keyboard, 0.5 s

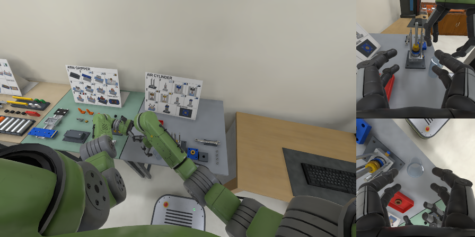R -124 679 290, 1 100 -1, -80 0 -60, 65, tips 18 -41 147, 18 40 147, -18 40 147, -18 -40 147. L -191 671 387, 96 26 -14, -14 0 -99, 72, tips 18 44 147, 18 -44 147, -18 -43 147, -18 44 146. Base. Camera 831, 0 81 59, 100 0 0

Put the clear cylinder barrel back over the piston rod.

R> f3 x1 L> x1
